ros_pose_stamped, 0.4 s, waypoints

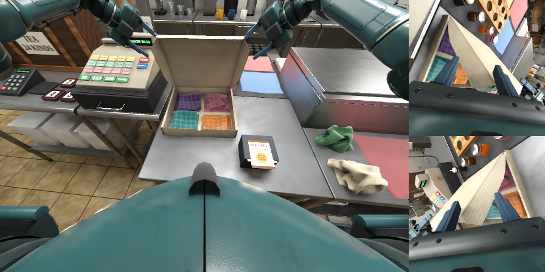R 678 -172 297, 37 56 -74, -25 -70 -67, 66. L 693 203 299, 34 -60 -73, 19 -71 67, 66. Base. Head 0 52. Camera 104 0 494, 62 0 -79, 0 -100 0
right_pose: {position: {x: 0.6775, y: -0.1724, z: 0.2969}, orientation: {x: -0.913, y: 0.187, z: -0.135, w: 0.337}}
right_gripper: {position: 0.0664}
left_pose: {position: {x: 0.6926, y: 0.2029, z: 0.2988}, orientation: {x: 0.917, y: 0.152, z: 0.127, w: 0.345}}
left_gripper: {position: 0.0664}
base: {forward: 0.0000, left: 0.0000, turn_left: 0.000}
head: {pan: 0.001, tilt: 0.908}

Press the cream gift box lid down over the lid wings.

right_pose: {position: {x: 0.6800, y: -0.1562, z: 0.2971}, orientation: {x: -0.912, y: 0.189, z: -0.138, w: 0.336}}
left_pose: {position: {x: 0.6928, y: 0.1867, z: 0.2995}, orientation: {x: 0.917, y: 0.153, z: 0.128, w: 0.345}}
base: {forward: -0.0001, left: 0.0000, turn_left: 0.000}
head: {pan: -0.002, tilt: 0.906}
